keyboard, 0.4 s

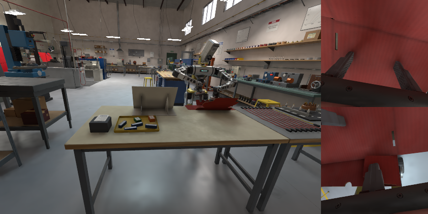R 505 429 1553, 23 97 -4, -97 22 -12, 0. L 632 470 1456, 0 100 -1, -100 0 -10, 88. Base. Camera 485, 1 32 95, 100 -5 0

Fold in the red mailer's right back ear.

R> a66 r10 s33 k15 q3 l13
